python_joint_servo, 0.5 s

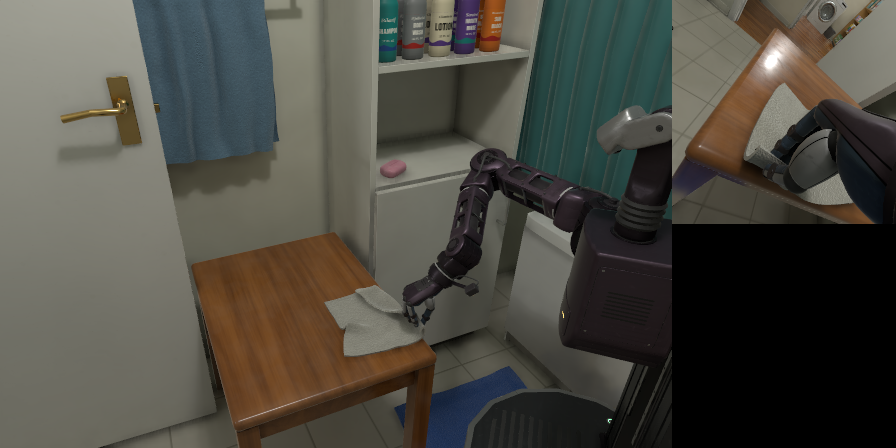R joints 96 42 -121 133 -149 53 -99, 413 -41 540, 4 4 -100, 83 56 6, 3, tips 14 22 104, 17 37 104, 4 38 105, -11 38 102, -24 40 92. Torso joints 298. Camera 239 829 1299, 34 -80 -49, -92 -38 -2
arm.servo_j([1.670, 0.734, -2.104, 2.321, -2.608, 0.927, -1.721])
arm.gripper.move(0.003)
arm.move_thumb(0.014, 0.022, 0.104)
arm.move_index(0.017, 0.037, 0.104)
arm.move_middle(0.004, 0.038, 0.105)
arm.move_ring(-0.011, 0.038, 0.102)
arm.move_little(-0.024, 0.040, 0.092)
torso.move(0.298)

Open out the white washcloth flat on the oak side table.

arm.servo_j([1.527, 0.959, -1.964, 2.465, -2.847, 0.880, -1.806])
arm.gripper.move(0.000)
arm.move_thumb(0.014, 0.034, 0.101)
arm.move_index(0.017, 0.032, 0.101)
arm.move_middle(0.004, 0.036, 0.104)
arm.move_ring(-0.010, 0.039, 0.102)
arm.move_little(-0.023, 0.040, 0.092)
torso.move(0.299)
